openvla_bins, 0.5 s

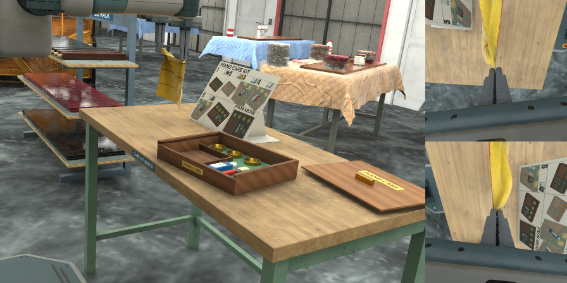R -119 -343 1943, -8 96 27, 93 -2 35, 3. L -236 -404 2108, -8 96 28, -70 14 -70, 3. Base. Camera 526, 9 -96 -28

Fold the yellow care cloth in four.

128 127 128 128 128 128 9 129 127 128 128 128 128 0 128 128 128
